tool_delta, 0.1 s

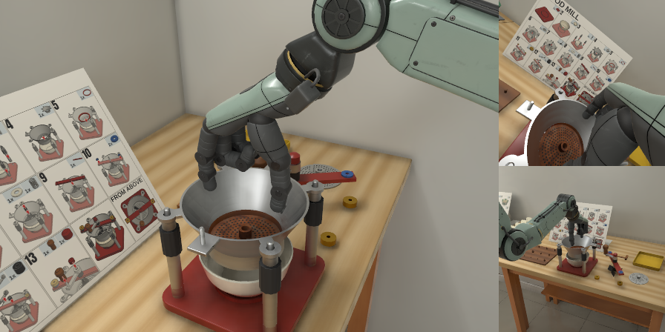R -13 310 478, 0 100 0, -86 1 51, 56, tips 19 7 149, 20 110 150, 8 53 90, -14 49 80. Base. Camera 482, -1 50 87, 100 2 0

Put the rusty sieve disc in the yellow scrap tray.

R500499510500500500487t500511500i500492500m500500500r500500500
